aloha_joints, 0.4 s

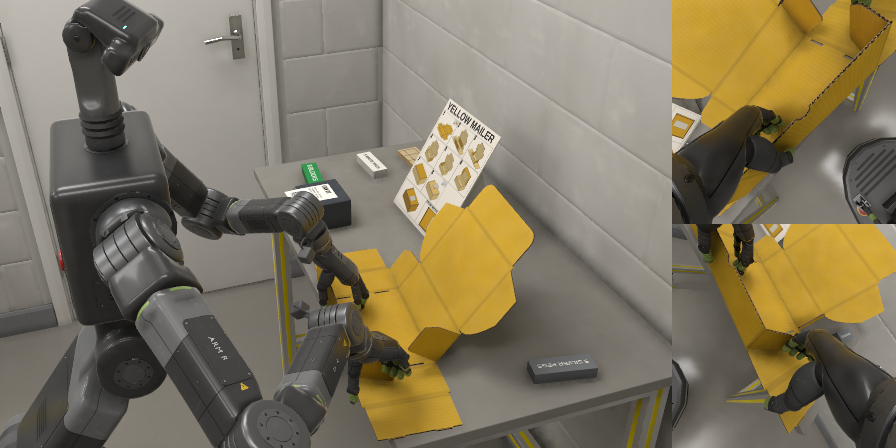R joints 36 63 -62 126 38 -53 35, 368 -196 845, 0 0 -100, 86 51 -1, 80, tips 15 -1 124, 21 94 125, 4 95 125, -12 95 122, -28 96 107. L joints 30 22 -50 114 23 -95 40, 372 59 829, -23 7 -97, -93 28 24, 44, tips 17 -38 123, 20 -97 126, 2 -97 125, -12 -98 121, -28 -97 106. Torso joints 328. Base. Camera 20 -1186 1802, 24 82 -51, 95 -30 -3
[0.515, 0.390, -0.877, 1.994, 0.406, -1.653, 0.695, 0.46, 0.017, -0.038, 0.123, 0.020, -0.097, 0.126, 0.002, -0.097, 0.125, -0.012, -0.098, 0.121, -0.028, -0.097, 0.106, 0.624, 1.101, -1.087, 2.199, 0.659, -0.928, 0.616, 0.84, 0.015, -0.001, 0.124, 0.021, 0.094, 0.125, 0.004, 0.095, 0.125, -0.012, 0.095, 0.122, -0.028, 0.096, 0.107, 0.328, 0.000, 0.000, 0.000]

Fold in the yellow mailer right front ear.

[0.516, 0.384, -0.880, 1.968, 0.427, -1.660, 0.685, 0.30, 0.016, -0.042, 0.122, 0.021, -0.097, 0.126, 0.003, -0.097, 0.125, -0.012, -0.098, 0.121, -0.028, -0.097, 0.106, 0.695, 1.029, -1.120, 2.136, 0.770, -0.911, 0.441, 0.84, 0.015, -0.001, 0.125, 0.021, 0.096, 0.125, 0.004, 0.095, 0.126, -0.012, 0.095, 0.122, -0.028, 0.096, 0.107, 0.328, 0.000, 0.000, 0.000]
